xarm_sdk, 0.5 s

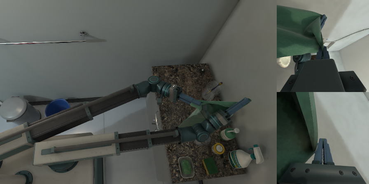R 162 -986 1417, 38 -77 51, -55 25 80, 3. L 182 -793 1370, -66 -69 31, 34 10 94, 3. Camera -75 -443 2075, 43 -12 -90, -12 -99 7
right.set_servo_cartesian([162.4, -985.5, 1416.8, 57.4, -19.1, 38.4])
right.set_gripper_position(29)
left.set_servo_cartesian([182.0, -793.2, 1370.0, 71.6, 9.5, -46.9])
left.set_gripper_position(31)

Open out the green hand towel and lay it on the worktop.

right.set_servo_cartesian([163.6, -987.8, 1413.7, 58.5, -19.0, 37.5])
right.set_gripper_position(5)
left.set_servo_cartesian([182.3, -791.6, 1368.2, 72.0, 9.6, -46.8])
left.set_gripper_position(0)
